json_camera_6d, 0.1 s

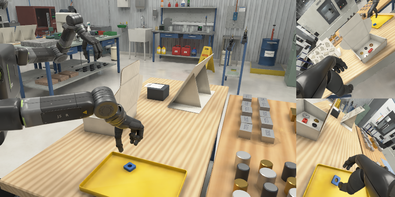R -71 161 806, -2 93 36, 66 -26 71, 46, tips 15 16 125, 24 77 126, 6 78 125, -10 40 66, -21 39 59. L -321 -235 1310, -1 93 36, -92 -15 37, 50, tips 14 -14 124, 21 -79 125, 4 -79 125, -12 -80 121, -27 -82 109. Base. Camera 538, 1 -93 -36
{"right": {"position": [-0.071, 0.161, 0.806], "rotation": [-0.754, -0.252, 0.607, 0.657, -0.264, 0.706], "gripper": 0.046, "thumb": [0.015, 0.016, 0.125], "index": [0.024, 0.077, 0.126], "middle": [0.006, 0.078, 0.125], "ring": [-0.010, 0.040, 0.066], "little": [-0.021, 0.039, 0.059]}, "left": {"position": [-0.321, -0.235, 1.310], "rotation": [-0.397, 0.330, -0.857, -0.918, -0.150, 0.368], "gripper": 0.050, "thumb": [0.014, -0.014, 0.124], "index": [0.021, -0.079, 0.125], "middle": [0.004, -0.079, 0.125], "ring": [-0.012, -0.080, 0.121], "little": [-0.027, -0.082, 0.109]}, "base": [0.000, 0.000, 0.000]}

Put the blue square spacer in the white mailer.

{"right": {"position": [-0.064, 0.178, 0.801], "rotation": [-0.759, -0.241, 0.605, 0.651, -0.264, 0.712], "gripper": 0.047, "thumb": [0.015, 0.016, 0.125], "index": [0.024, 0.077, 0.126], "middle": [0.006, 0.078, 0.125], "ring": [-0.010, 0.041, 0.066], "little": [-0.021, 0.039, 0.059]}, "left": {"position": [-0.321, -0.235, 1.310], "rotation": [-0.397, 0.330, -0.856, -0.918, -0.150, 0.368], "gripper": 0.050, "thumb": [0.015, -0.014, 0.124], "index": [0.021, -0.079, 0.125], "middle": [0.004, -0.079, 0.125], "ring": [-0.012, -0.080, 0.121], "little": [-0.027, -0.082, 0.109]}, "base": [0.000, 0.000, 0.000]}
